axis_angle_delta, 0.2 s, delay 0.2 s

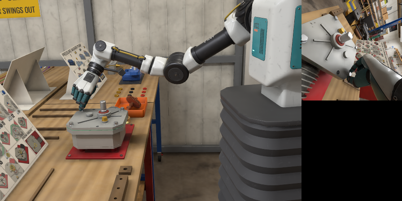R 617 -383 1020, 38 -12 -91, 30 95 0, 2, tips 15 35 125, 15 61 126, 6 43 74, -10 40 66, -21 39 60. Base. Camera 444 833 1442, -8 -94 -32, -99 10 -4

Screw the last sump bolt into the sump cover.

position: 0.0 0.0 -0.1; rotation: 0.03 0.03 -1.00 9.2; gripper: 0.0; thumb: 0.2 1.6 -0.6; index: 0.3 -2.0 -0.7; middle: 0.0 0.0 -0.3; ring: 0.0 0.0 -0.3; little: 0.1 0.0 -0.3
base: 0.0 0.0 0.0
